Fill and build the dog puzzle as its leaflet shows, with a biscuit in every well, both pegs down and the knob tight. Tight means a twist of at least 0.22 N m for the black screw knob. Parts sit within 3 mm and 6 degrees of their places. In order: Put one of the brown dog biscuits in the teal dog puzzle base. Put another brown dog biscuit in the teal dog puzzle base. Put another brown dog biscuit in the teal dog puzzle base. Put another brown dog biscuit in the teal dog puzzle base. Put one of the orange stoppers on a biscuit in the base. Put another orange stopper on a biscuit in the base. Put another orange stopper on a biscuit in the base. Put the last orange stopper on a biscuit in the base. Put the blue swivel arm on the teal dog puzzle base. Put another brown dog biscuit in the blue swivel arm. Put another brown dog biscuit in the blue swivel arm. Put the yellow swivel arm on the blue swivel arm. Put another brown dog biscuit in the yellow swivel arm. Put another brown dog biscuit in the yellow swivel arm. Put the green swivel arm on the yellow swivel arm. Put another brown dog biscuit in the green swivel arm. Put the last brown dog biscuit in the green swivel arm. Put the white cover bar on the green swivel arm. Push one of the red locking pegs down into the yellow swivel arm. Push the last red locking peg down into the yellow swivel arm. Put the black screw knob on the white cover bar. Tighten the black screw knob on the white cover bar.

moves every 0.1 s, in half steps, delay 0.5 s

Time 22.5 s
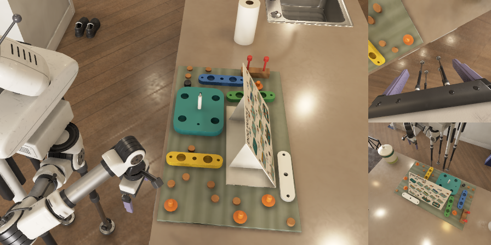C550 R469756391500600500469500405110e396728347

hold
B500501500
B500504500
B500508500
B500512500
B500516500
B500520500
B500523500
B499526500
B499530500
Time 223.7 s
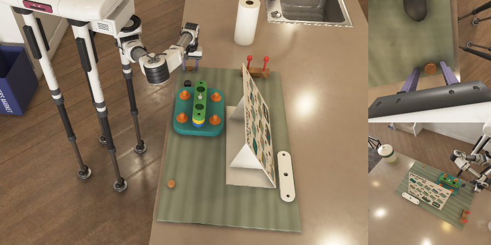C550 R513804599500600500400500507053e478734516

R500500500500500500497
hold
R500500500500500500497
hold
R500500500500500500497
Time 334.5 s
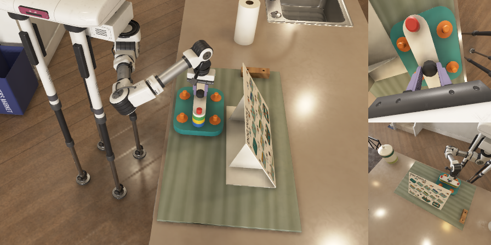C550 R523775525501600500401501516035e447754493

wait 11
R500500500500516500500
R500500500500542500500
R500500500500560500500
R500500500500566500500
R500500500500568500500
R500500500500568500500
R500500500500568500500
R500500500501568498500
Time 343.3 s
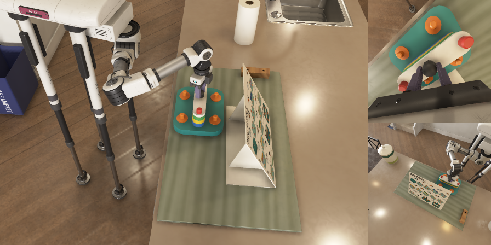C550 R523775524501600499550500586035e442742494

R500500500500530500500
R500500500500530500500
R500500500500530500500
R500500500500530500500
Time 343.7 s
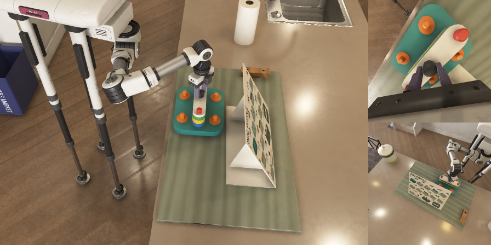C550 R523775524501600499568500574035e441739494

R500500500500530500500
R500500500500530500500
R500500500501530498500
R500500500501530498500
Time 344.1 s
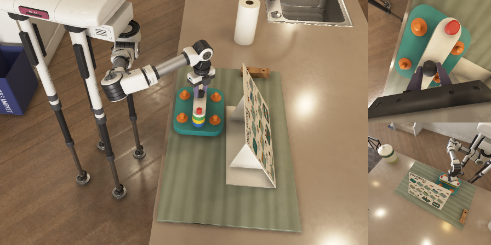C550 R523775524501600499581500558035e440737495

R500500500500530500500
R500500500500532500500
R500500500500532500500
R500500500500524500500
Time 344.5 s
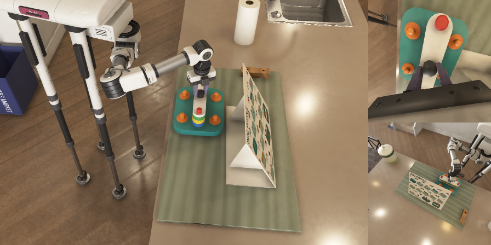C550 R523775524500600499594500535035e439734495

hold
hold
R500500500500504500500
R500500500500524500500
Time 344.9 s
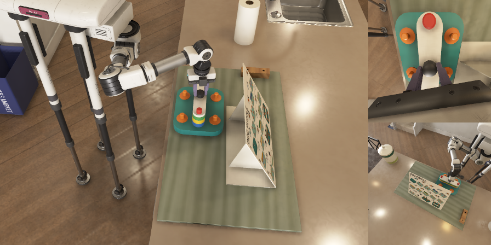C550 R523775524500600499599500512035e438732496

R500500500500548500500
R500500500501560498500
R500500500501560498500
R500500500500500500500
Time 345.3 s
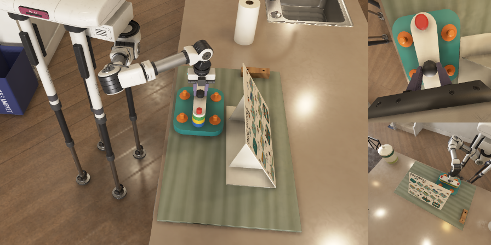C550 R523775524500600499600500502035e438730497

hold
hold
hold
hold
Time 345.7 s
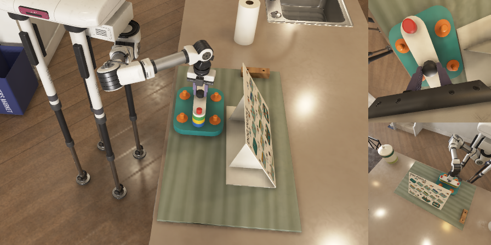C550 R523776524500600499596500471035e437727498

R500500500500500500519
hold
hold
hold
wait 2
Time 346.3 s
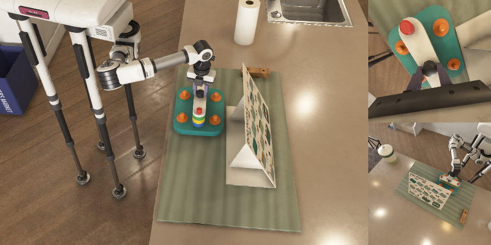C550 R523776524500600500596500471035e437726498

hold
hold
hold
hold
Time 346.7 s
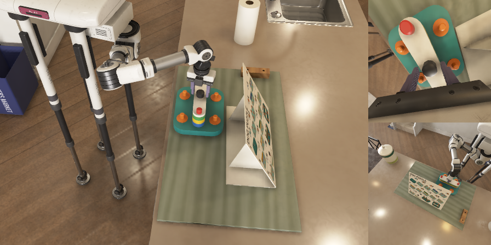C550 R523776524500600499596500471054e437726498

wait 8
Re508532489
Re517562480
Re522572480
Re525570484
Re527570487
Re530570491
Re523558494
hold
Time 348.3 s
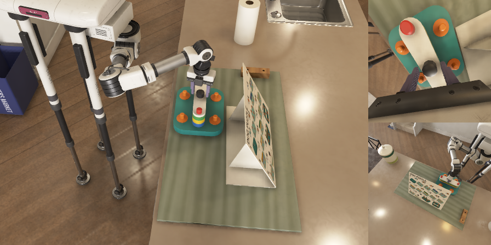C550 R523775524500600500596500471054e439733496

hold
hold
hold
R500500500500492500500
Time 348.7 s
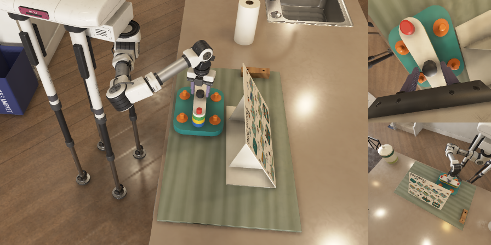C550 R523775524500600500596500471054e444749493

R500500500500470500500
R500500500500448500500
R500500500500440500500
R500500500500440500500
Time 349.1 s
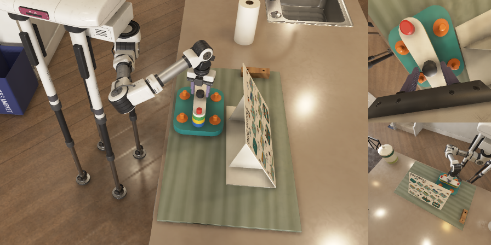C550 R523775524500600500596500471054e446752493

R500500500499440502500
R500500500499438502500
R502500501500438500500
R500500500500440500500
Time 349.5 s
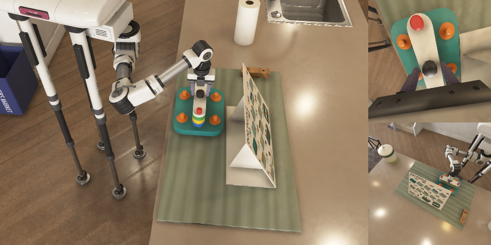C550 R523776524500600500600500492054e446753493

R500500500500440500500
R500500500500440500500
R500500500500440500500
R500500500500438500500
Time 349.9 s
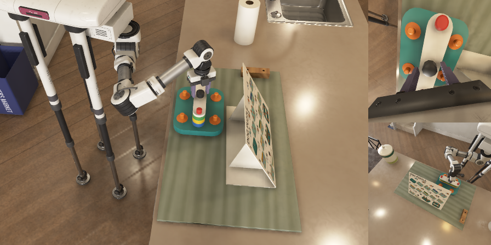C550 R523775524500600499590500543054e448755493

R500500500500438500500
R500500500500440500500
R500500500498440499500
R500500500498440499500
